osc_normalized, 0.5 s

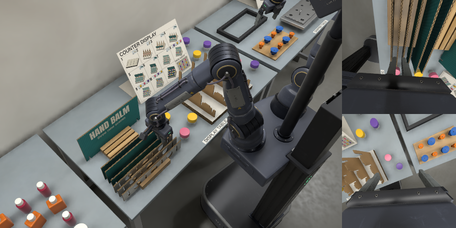R 434 -336 329, 20 -3 -98, -15 -99 0, 110. L 267 462 155, 2 -12 -99, 98 18 0, 14. Base. Camera -310 854 1183, 50 -38 -78, -61 -79 0

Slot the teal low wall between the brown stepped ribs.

[0.004, 0.001, -0.001, 0.000, 0.000, 0.000, -1.00, 0.164, 0.445, -0.197, 0.000, 0.000, 0.000, 0.75, 0.000, 0.000, 0.000]
